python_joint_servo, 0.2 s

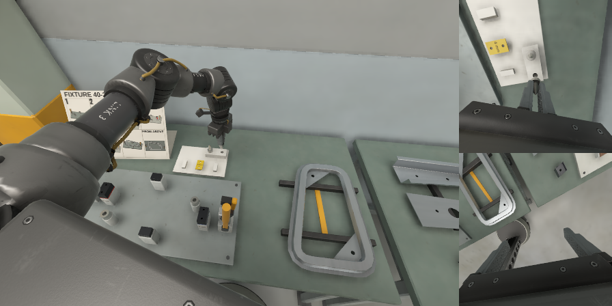R joints -6 128 10 130 -65 30 143, 344 -456 401, 0 0 -100, 0 -100 0, 110. L joints 88 17 -124 53 -60 18 33, 652 283 103, 0 0 -100, 99 -15 0, 11. Torso joints 829. Base. Head 22 50. Camera 122 29 720, 60 24 -77, 38 -93 0
right.servo_j([-0.104, 2.240, 0.176, 2.274, -1.128, 0.515, 2.490])
right.gripper.move(0.110)
left.servo_j([1.540, 0.298, -2.168, 0.922, -1.046, 0.321, 0.570])
left.gripper.move(0.011)
torso.move(0.829)
base.move(0.000, 0.000, 0.000)
head.move(0.386, 0.871)

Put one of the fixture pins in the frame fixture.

right.servo_j([-0.103, 2.240, 0.177, 2.276, -1.128, 0.516, 2.492])
left.servo_j([1.635, 0.368, -2.125, 1.069, -1.122, 0.300, 0.600])
left.gripper.move(0.000)
head.move(0.384, 0.871)
